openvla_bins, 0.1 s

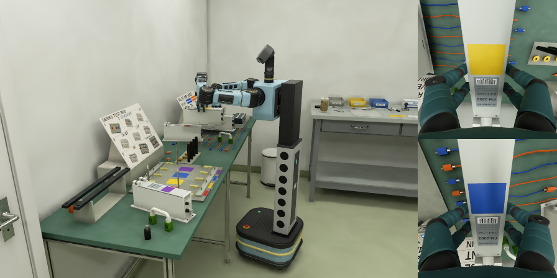R 60 -182 2557, 1 96 29, -39 28 -88, 51, tips 19 -33 130, 19 34 131, -19 34 131, -19 -33 131. L -43 -206 2264, 1 95 30, -23 30 -93, 51, tips 19 32 130, 19 -35 131, -19 -35 131, -19 32 131. Base. Camera 725, -1 -95 -30

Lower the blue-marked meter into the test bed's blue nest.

126 114 128 128 156 137 82 128 128 128 128 128 128 128 128 128 128 128 128 121 130 111 128 133 129 83 128 128 128 128 128 128 128 128 128 128 128 128 128 128 128
